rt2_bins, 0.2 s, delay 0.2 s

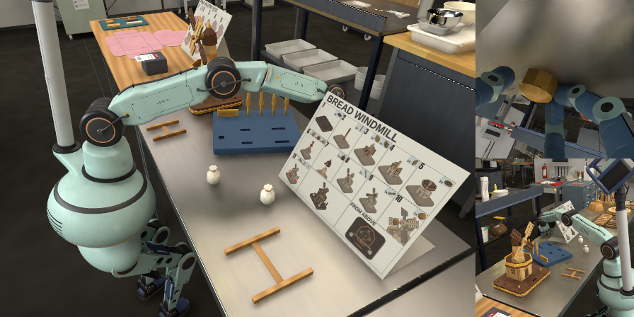R 527 -595 19, 6 -65 -76, 99 11 -1, 27, tips 0 -49 147, 7 4 147, -6 3 148. Base. Camera -358 -877 690, 56 55 -61, 70 -71 0

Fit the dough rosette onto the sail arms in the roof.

0 128 128 128 128 128 128 243 128 131 128 128 128 128 128 128 128 128 128 128
